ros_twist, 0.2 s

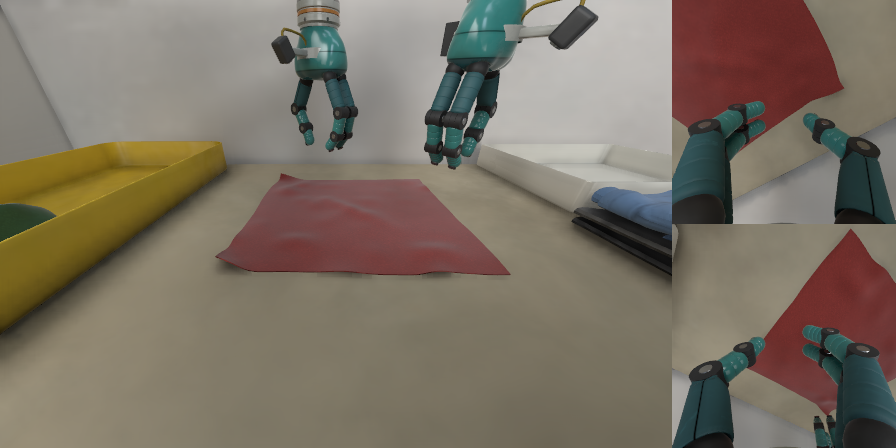R 508 -159 91, 6 -1 -100, -65 76 -5, 42, tips 0 -30 146, 12 28 147, -12 29 147. L 616 25 88, 0 0 -100, 65 76 0, 42, tips 0 30 145, 12 -29 147, -12 -29 147. Base. Head 0 29. Camera 186 0 155, 88 0 -48, 0 -100 0

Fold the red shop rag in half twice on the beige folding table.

right_twist: {linear: {x: -0.115, y: 0.093, z: 0.008}, angular: {x: 0.03, y: 0.05, z: -0.69}}
right_gripper: {position: 0.042}
right_thumb: {thumb_x: 0.000, thumb_y: 0.000, thumb_z: 0.000}
right_index: {index_x: 0.000, index_y: 0.000, index_z: 0.000}
right_middle: {middle_x: 0.000, middle_y: 0.000, middle_z: 0.000}
left_twist: {linear: {x: -0.004, y: -0.036, z: 0.013}, angular: {x: 0.00, y: 0.00, z: 0.74}}
left_gripper: {position: 0.042}
left_thumb: {thumb_x: 0.000, thumb_y: 0.000, thumb_z: 0.000}
left_index: {index_x: 0.000, index_y: 0.000, index_z: 0.000}
left_middle: {middle_x: 0.000, middle_y: 0.000, middle_z: 0.000}
cmd_vel: {linear: {x: 0.000, y: 0.000}, angular: {z: 0.00}}
head: {pan: 0.00, tilt: 0.00}
